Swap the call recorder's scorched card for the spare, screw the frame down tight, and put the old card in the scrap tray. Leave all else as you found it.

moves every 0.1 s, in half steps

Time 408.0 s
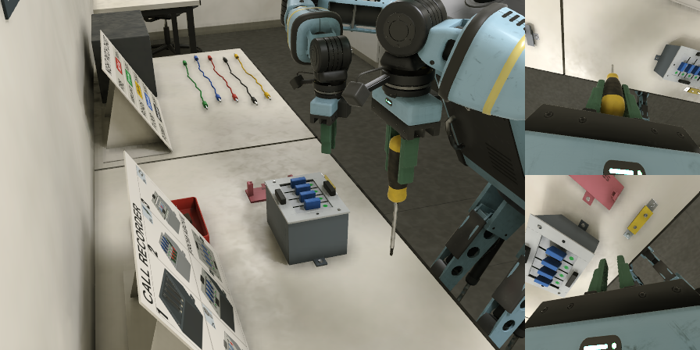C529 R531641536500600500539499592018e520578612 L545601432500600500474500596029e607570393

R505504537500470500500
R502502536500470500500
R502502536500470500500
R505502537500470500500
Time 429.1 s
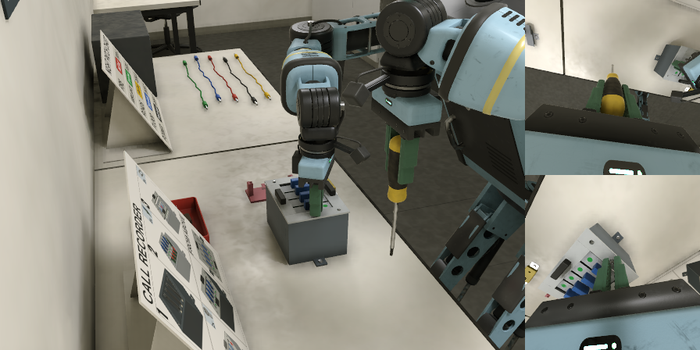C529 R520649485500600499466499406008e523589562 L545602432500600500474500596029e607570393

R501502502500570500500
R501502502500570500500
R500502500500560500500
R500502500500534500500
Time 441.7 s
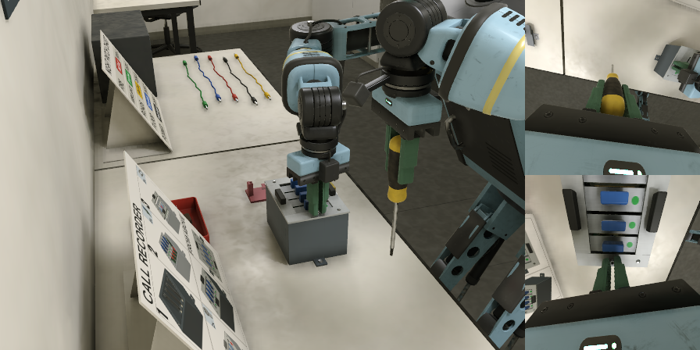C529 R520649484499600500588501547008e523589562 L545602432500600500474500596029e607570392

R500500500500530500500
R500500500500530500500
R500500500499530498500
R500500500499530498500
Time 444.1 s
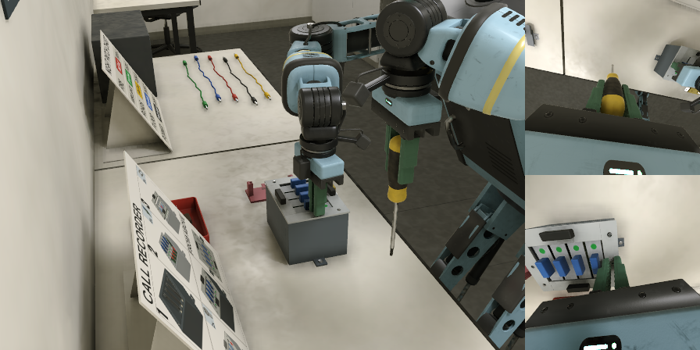C529 R520649485499600500532500405008e523591562 L545602432500600500474500596029e607570393

R500500500498578501500
R500500500498578501500
R500500500499578498500
R500500500499580498500
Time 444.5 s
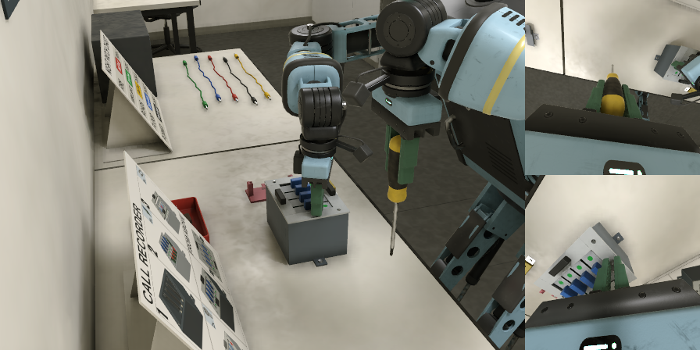C529 R520649485499600499480499402008e523591562 L545602432500600500474500596029e607570393

R500500500500580500500
R500500500500578500500
R500500500498578501500
R500500500498560501500
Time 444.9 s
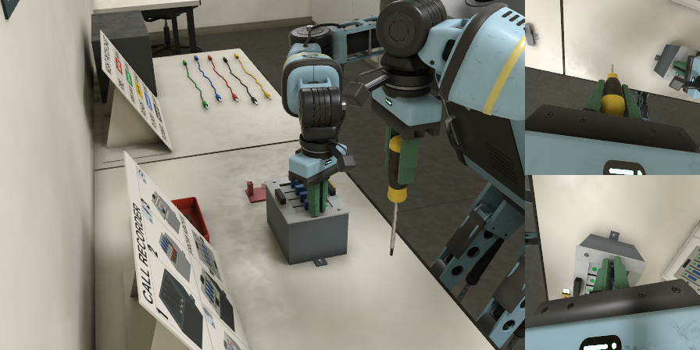C529 R521649485499600500428499431008e523592562 L545602432500600500474500596029e607570392

R500500500500528500500
hold
hold
R500500500500500500507
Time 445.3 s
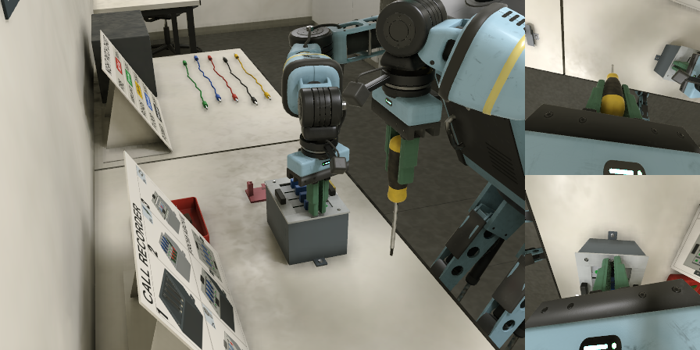C529 R521649485498600500415499447008e523592562 L545602432500600500474500596029e607570392

hold
hold
hold
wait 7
R500500500500486500500
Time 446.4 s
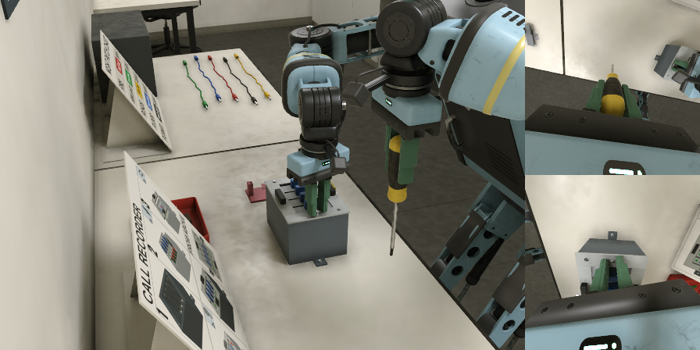C529 R521649485498600500416499446015e523592562 L545602432500600500474500596029e607570393

R500500500500462500500
R500500500500444500500
R500500500500440500500
R500500500500440500500
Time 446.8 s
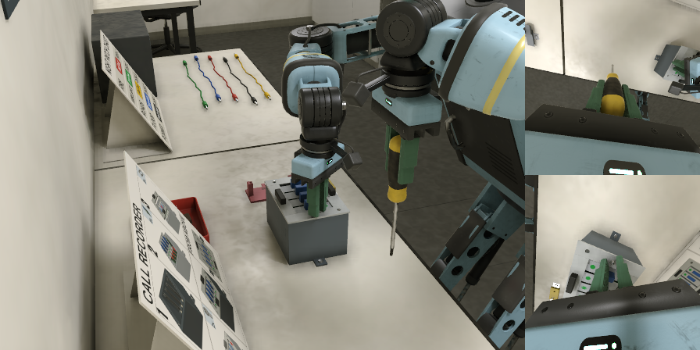C529 R521649485499600499440499420015e523592562 L545602432500600500474500596029e607570393

R500500500500440500500
R500500500501440502500
R500500500501440502500
R500500500500438500500
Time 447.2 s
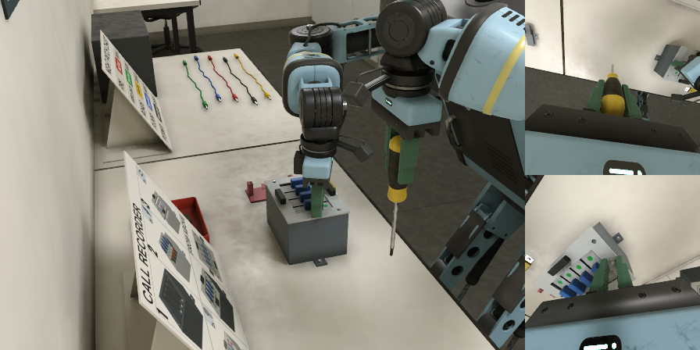C529 R521649485498600499488499401015e523592562 L545602432500600500474500596029e607570393

R500500500502440499500
R500500500500440500500
R500500500500440500500
R500500500500440500500
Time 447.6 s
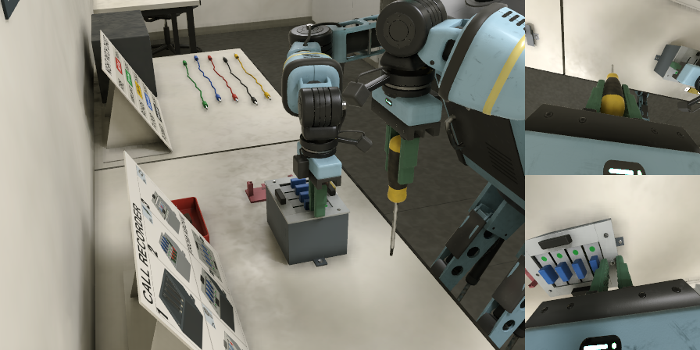C529 R520649485499600499534499406015e523591562 L545602432500600500474500596029e607570392

R500500500500440500500
R500500500500440500500
R500500500500440500500
R500500500500440500500
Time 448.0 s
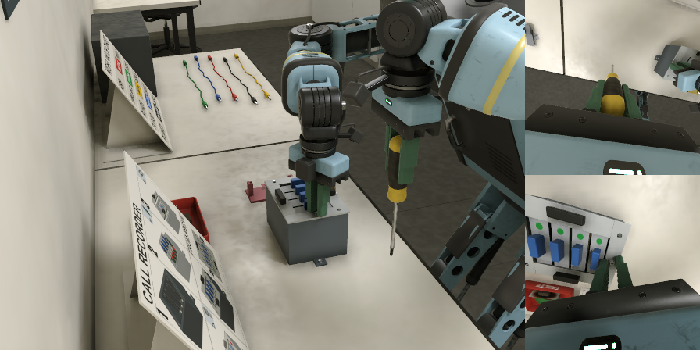C529 R520649485500600499568499427015e523591562 L545602432500600500474500596029e607570392

R500500500501440502500
R500500500501440502500
R500500500500438500500
R500500500500440500500
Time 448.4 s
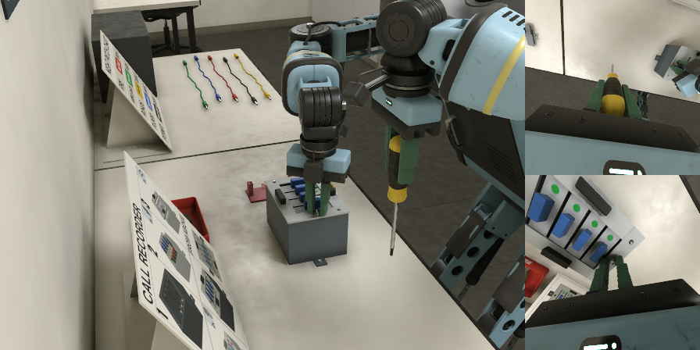C529 R520649485500600499594500466015e523591562 L545602432500600500474500596029e607570392

R500500500500440500500
R500500500502440499500
R500500500502440499500
R500500500500440500500
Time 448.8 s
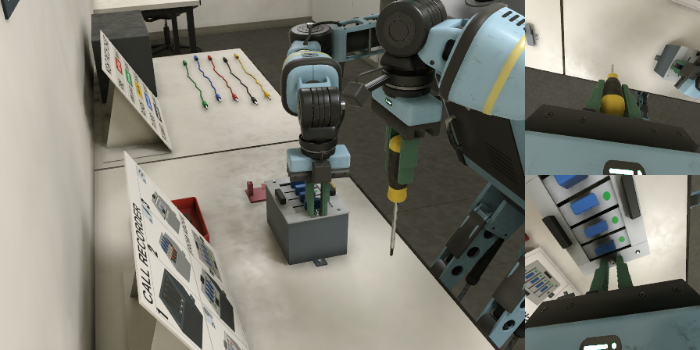C529 R520649485500600500599500511015e523591562 L545602432500600500474500596029e607570393

R500500500500440500500
R500500500500440500500
R500500500500454500500
R500500500500478500500
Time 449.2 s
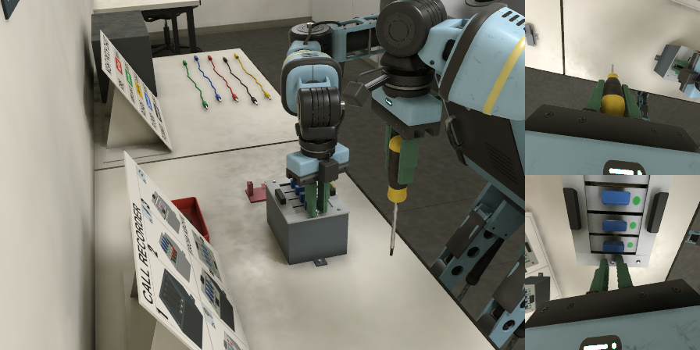C529 R520649484500600500585500553015e523591562 L545602432500600500474500596029e607570393

hold
hold
hold
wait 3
R501500502500500500497
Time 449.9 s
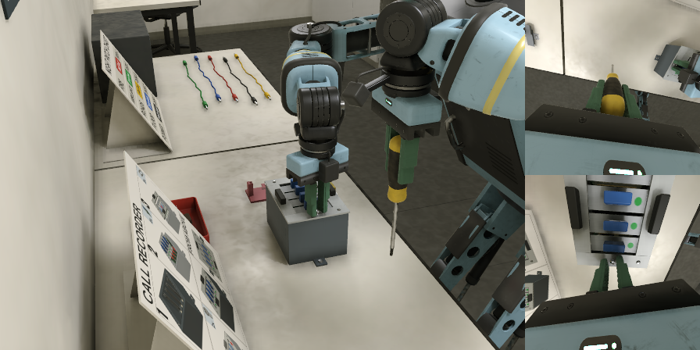C529 R520649484500600500585500553014e523591562 L545602432500600500474500596029e607570393

hold
R500500500500500500497
hold
R500500500500500500497
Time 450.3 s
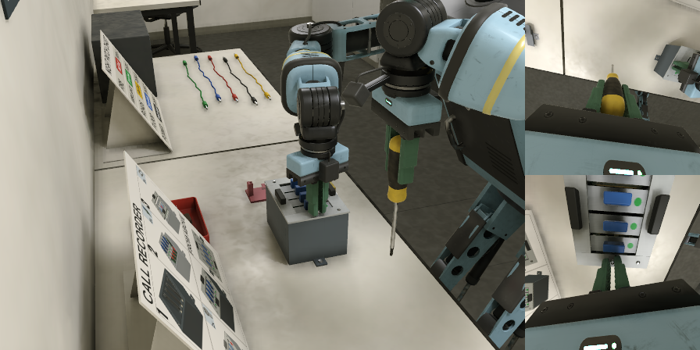C529 R520649485500600500585500553009e523590562 L545602432500600500474500596029e607570393

hold
hold
hold
hold
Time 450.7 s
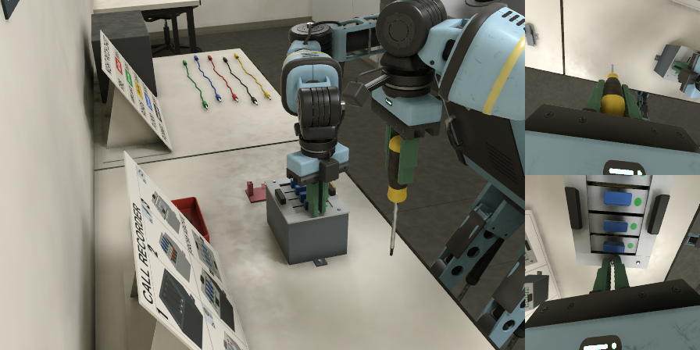C529 R520649485500600500585500553008e523590562 L545602432500600500474500596029e607570393

hold
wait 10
R500500500500518500500
R500500500500550500500
R500500500500572500500
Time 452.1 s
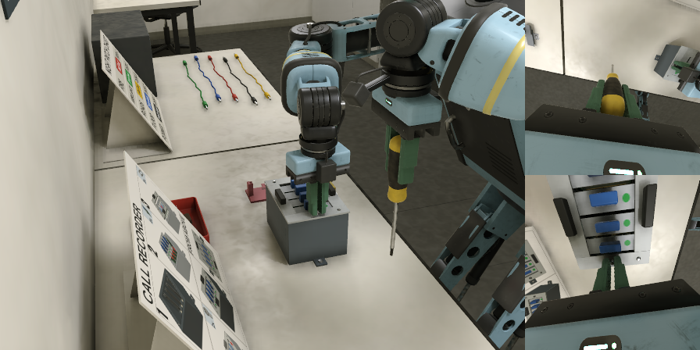C529 R520649485500600500595500531008e523591562 L545602432500600500474500596029e607570392

R500500500500578500500
R500500500500578500500
R500500500498576501500
R500500500498578501500
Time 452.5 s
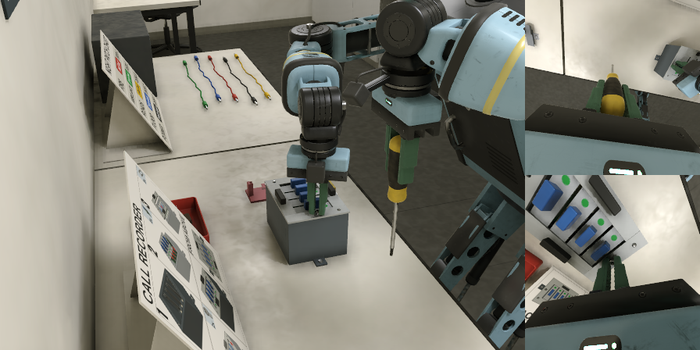C529 R520649485500600499598500479008e523591562 L545602432500600500474500596029e607570393

R500500500499578498500
R500500500499578498500
R500500500500578500500
R500500500500578500500
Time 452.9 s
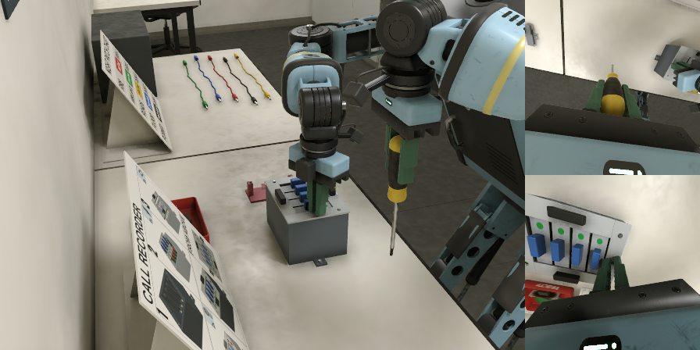C529 R520649485499600499569500428008e523592562 L545602432500600500474500596029e607570392

R500500500500578500500
R500500500500578500500
R500500500500578500500
R500500500498578501500
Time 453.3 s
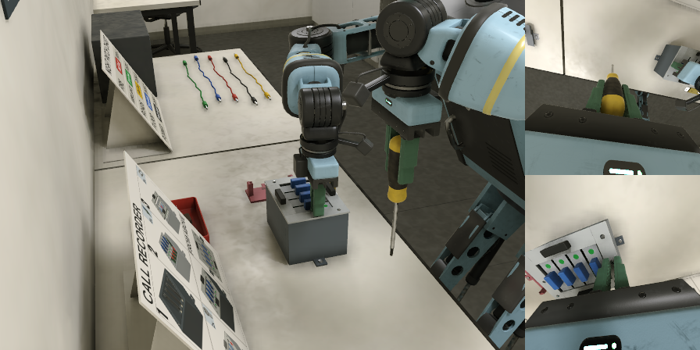C529 R520649485499600499509499400008e523592562 L545602432500600500474500596029e607570392

R500500500498578501500
R500500500500578500500
R500500500499578498500
R500500500499578498500
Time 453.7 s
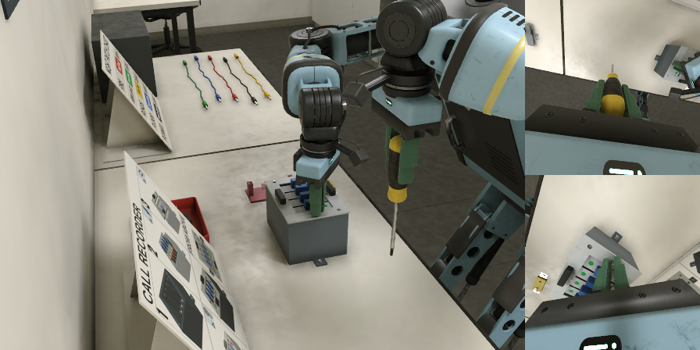C529 R521649485499600499451499413008e523593562 L545602432500600500474500596029e607570393

R500500500500578500500
R500500500500578500500
R500500500500560500500
R500500500500528500500
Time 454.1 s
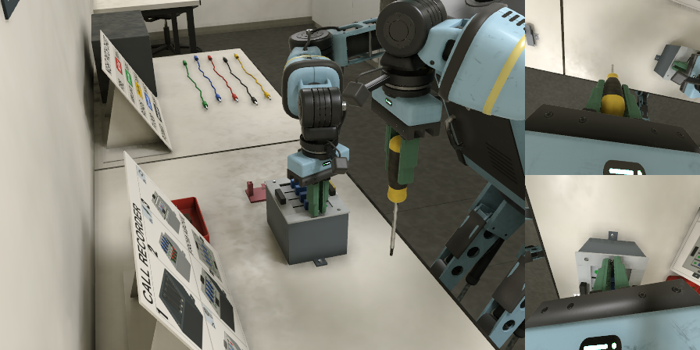C529 R521649485499600500416499446008e523594562 L545602432500600500474500596029e607570392

hold
hold
R500500500500500500507
hold
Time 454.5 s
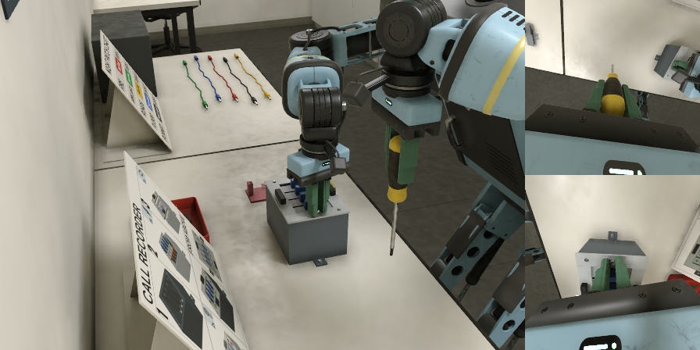C529 R521649485499600500415499447015e523594562 L545602432500600500474500596029e607570393

hold
hold
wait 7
R500500500500486500500
R500500500500462500500
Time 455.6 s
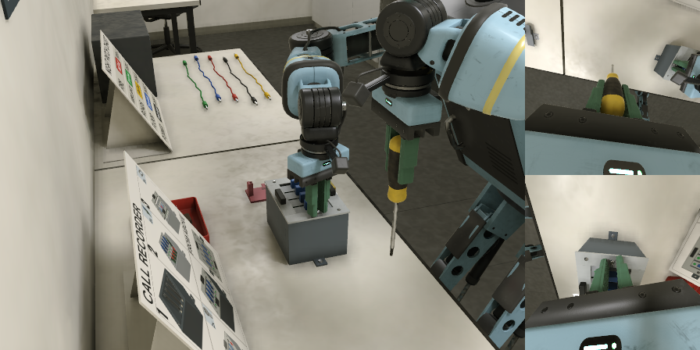C529 R521649485499600500420499440015e523594562 L545602432500600500474500596029e607570393

R500500500500444500500
R500500500500440500500
R500500500500440500500
R500500500500438500500
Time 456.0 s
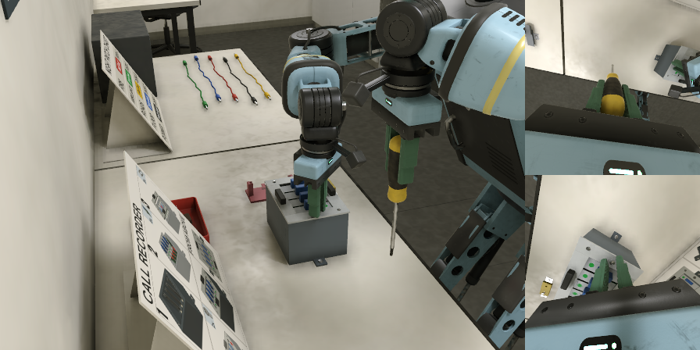C529 R521649485499600499455499411015e523594562 L545602432500600500474500596029e607570393

R501500502501440502500
R501500502501440502500
R498500501500440500500
R498500501502440499500
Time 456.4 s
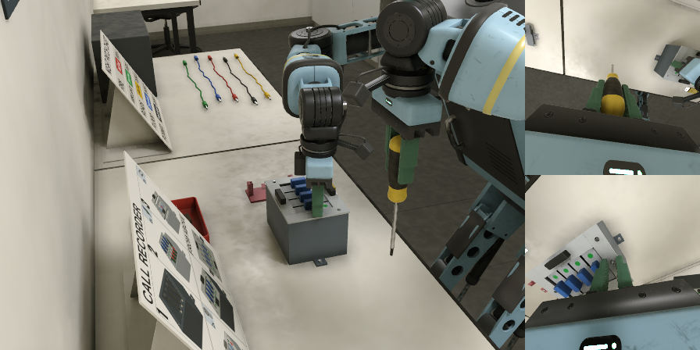C529 R520649485498600499494499400015e523593562 L545602432500600500474500596029e607570392

R500500500502440499500
R501500497500440500500
R500500500500440500500
R500500500500440500500
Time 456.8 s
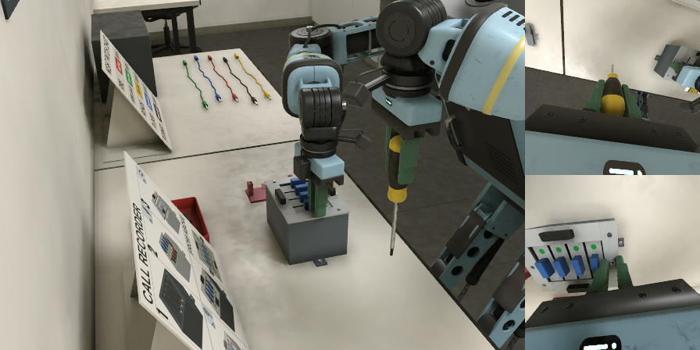C529 R520649485499600499540500408015e523592562 L545602432500600500474500596029e607570392

R500500500500440500500
R500500500500440500500
R500500500500440500500
R500500500500440500500
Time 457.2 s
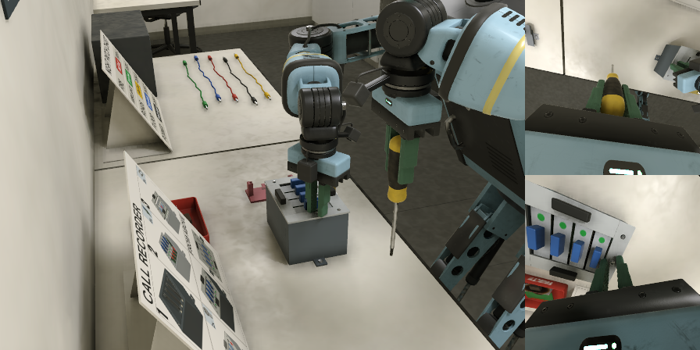C529 R520649485500600499576500435015e523592562 L545602432500600500474500596029e607570392

R500500500500438500500
R500500500500440500500
R500500500500440500500
R500498500500440500500
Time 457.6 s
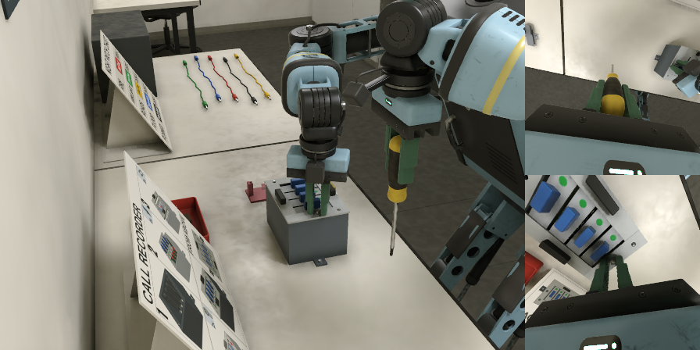C529 R520649485500600499597500477015e523592562 L545602432500600500474500596029e607570393

R500498500500440500500
R500500500500440500500
R500502500501440502500
R500500500501440502500
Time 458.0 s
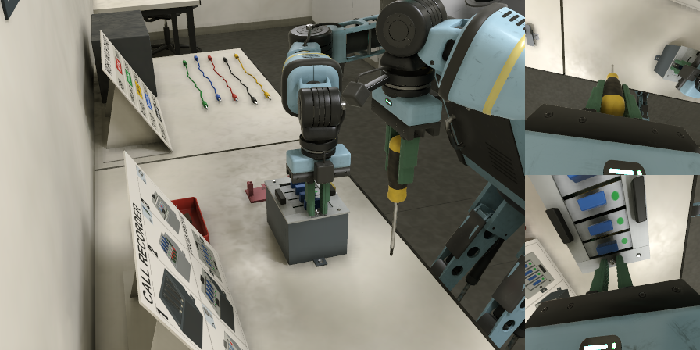C529 R520649485500600499596501528015e523591562 L545602432500600500474500596029e607570393

R500500500500440500500
R500500500500454500500
R500500500500478500500
hold
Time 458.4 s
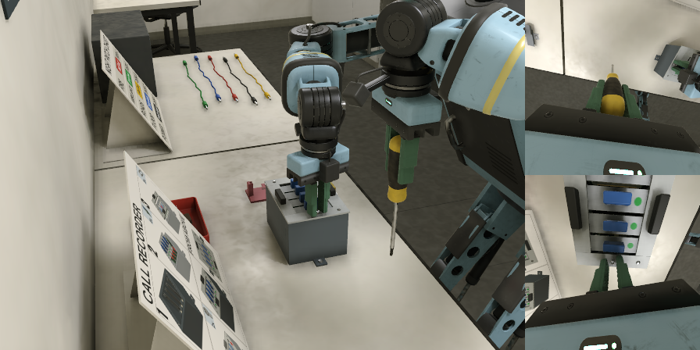C529 R520649484500600499585501553015e523591562 L545602432500600500474500596029e607570393

hold
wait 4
R500500500500500500497
hold
R500500500500500500497
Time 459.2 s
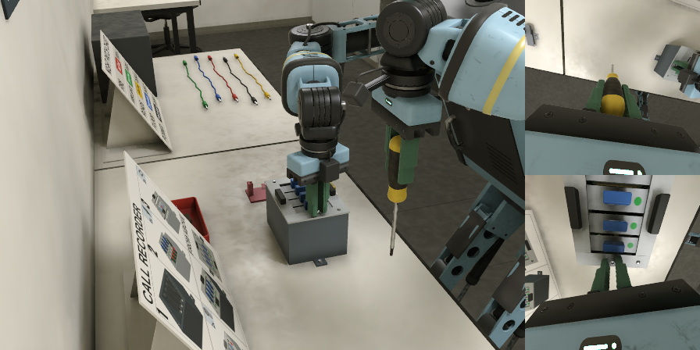C529 R520649484500600499585501553012e523591562 L545602432500600500474500596029e607570393

hold
R500500500500500500497
hold
hold
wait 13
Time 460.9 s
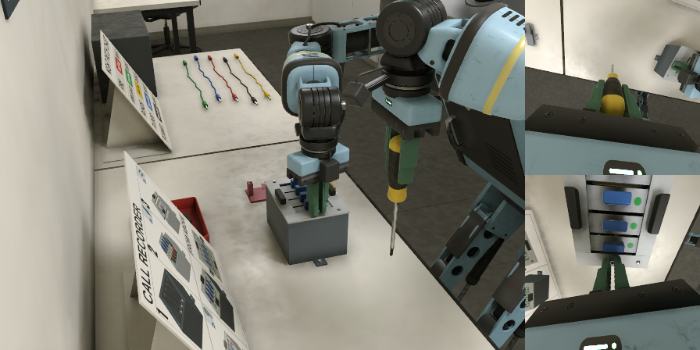C529 R520649484500600499585501553008e523591562 L545602432500600500474500596029e607570393

R500500500500518500500
R500500500500550500500
R500500500500570500500
R500500500499576498500
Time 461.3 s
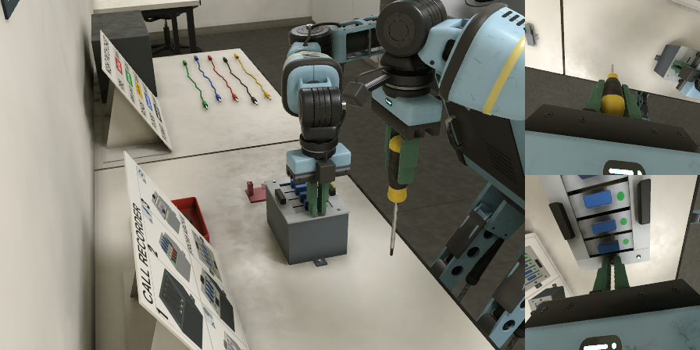C529 R520649485500600499597501523008e523591562 L545602432500600500474500596029e607570392

R500500500499578498500
R500500500500578500500
R500500500500578500500
R500500500500578500500
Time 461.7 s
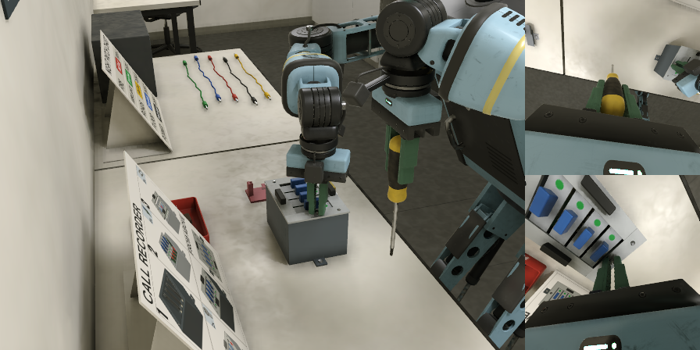C529 R520649485500600499593500464008e523592562 L545602432500600500474500596029e607570393

R500500500500578500500
R500500500498578501500
R500500500498578501500
R500500500500578500500
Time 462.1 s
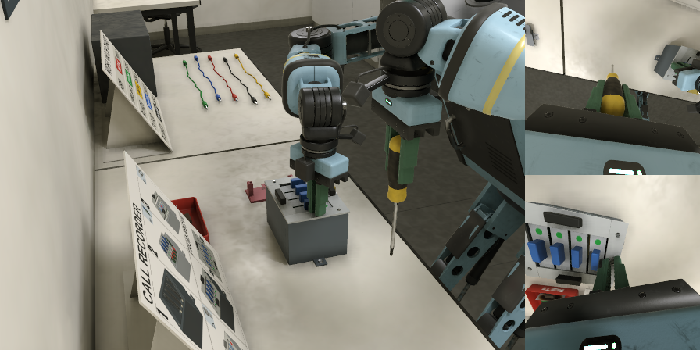C529 R520649485499600499557500418008e523593562 L545602432500600500474500596029e607570393

R500500500499576498500
R500500500499578498500
R501500502500578500500
R501500502500578500500
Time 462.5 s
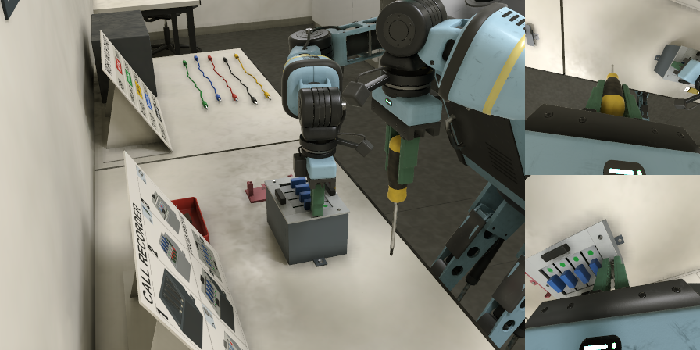C529 R520649485499600499501499400008e523594562 L545602432500600500474500596029e607570392

R501500502500578500500
R500500500500578500500
R500500500500578500500
R500500500500578500500
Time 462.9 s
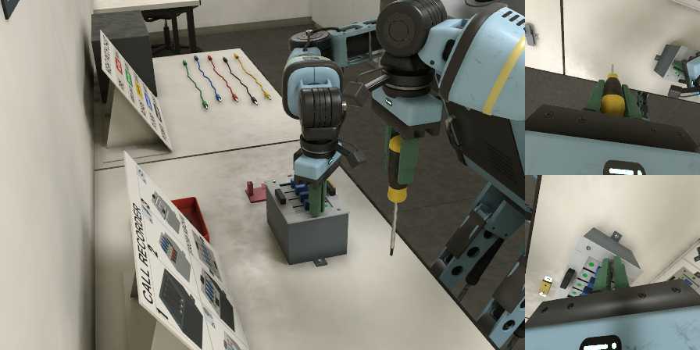C529 R521649485498600500445499417008e523595562 L545602432500600500474500596029e607570392

R500500500500578500500
R500500500500560500500
R500500500500528500500
hold
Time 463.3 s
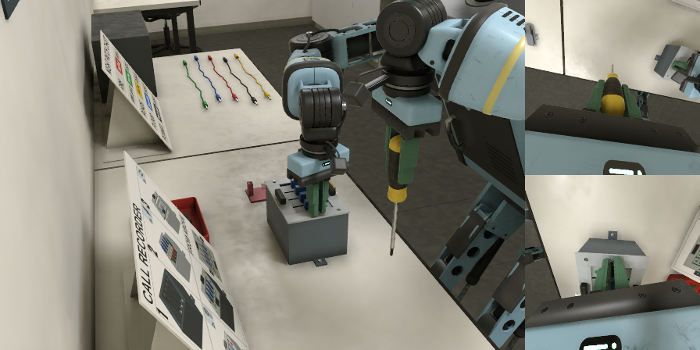C529 R521649485498600500415499447008e523595561 L545602432500600500474500596029e607570393

hold
R500500500500500500507
hold
hold
